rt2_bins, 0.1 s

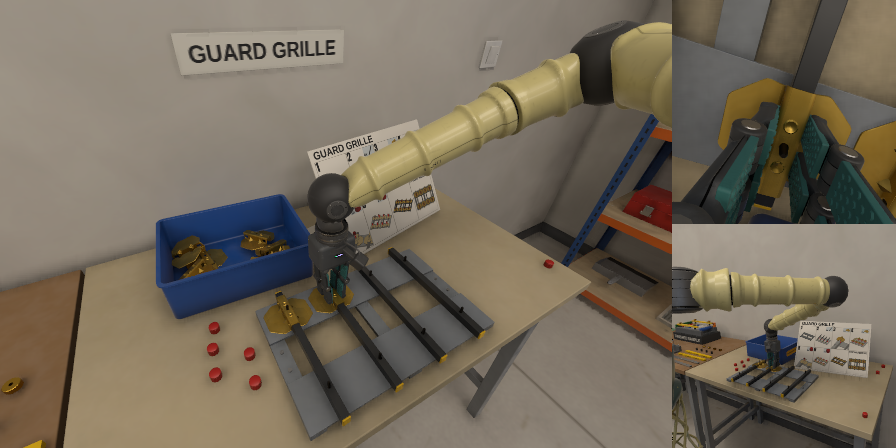R 555 -503 45, 0 0 -100, 60 80 0, 20. Base. Camera 374 -73 555, 30 -75 -58, -92 -38 1

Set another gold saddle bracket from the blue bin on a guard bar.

0 128 127 128 128 128 125 254 128 128 128
